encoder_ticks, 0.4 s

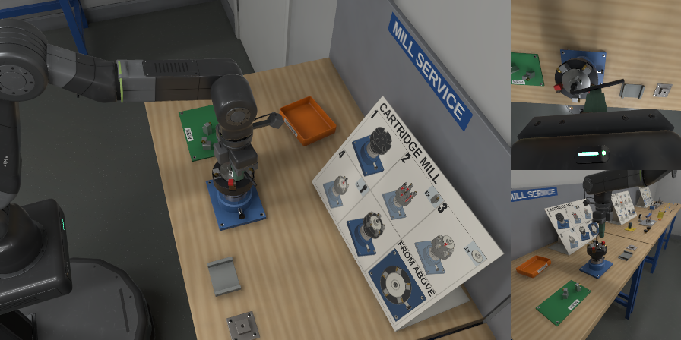R joints 5 37 63 0 79 -12, 619 -115 175, 0 0 -100, 12 -99 0, 0. Torso joints 424. Camera 462 -712 1025, 19 56 -80, 95 -32 0
2105,2474,2770,2048,2947,1915,0,424

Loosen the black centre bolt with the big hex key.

2035,2515,2700,2047,2974,1943,0,424
